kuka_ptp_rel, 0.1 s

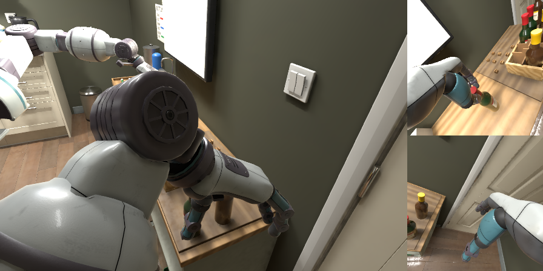R joints 112 55 -45 114 -115 100 -134, 733 -278 1067, 1 0 -100, 100 0 1, 119, tips 21 -14 152, 30 130 154, 6 130 155. L joints 80 105 -43 116 100 -47 1, 598 544 947, 4 -1 -100, -97 25 -5, 16, tips 21 -38 153, 30 -76 155, 6 -73 154. Torso joints 283. Base. Camera 636 -504 1397, 16 83 -54, 99 -17 4

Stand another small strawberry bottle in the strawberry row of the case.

L: PTP_REL {A1 0.02, A2 0.00, A3 0.05, A4 0.00, A5 0.03, A6 -0.05, A7 -0.02}
L: GRIP(1.0)
L: SET_thumb({thumb_x 0.8, thumb_y -1.4, thumb_z -0.9})
L: SET_index({index_x 0.2, index_y 1.4, index_z -0.7})
